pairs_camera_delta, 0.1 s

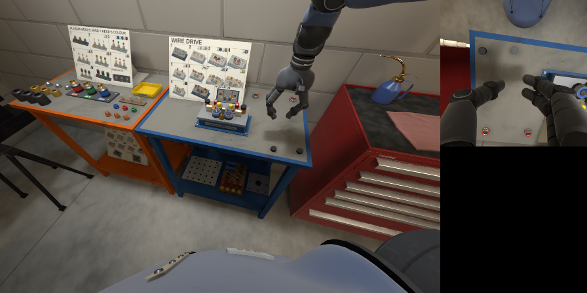R 236 -128 608, 0 63 78, -98 -15 12, 34, tips 0 -29 176, 15 27 178, -15 28 178. Base. Camera 536, 0 -63 -77

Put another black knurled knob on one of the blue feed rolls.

position x=+40 y=+33 z=-10 rotation rx=-0.6 ry=-14.2 rz=-18.1 thumb thumb_x=+0 thumb_y=+0 thumb_z=+0 index index_x=+0 index_y=+0 index_z=+0 middle middle_x=+0 middle_y=+0 middle_z=+0 | base forward=+0 left=+0 turn_left=+0.0
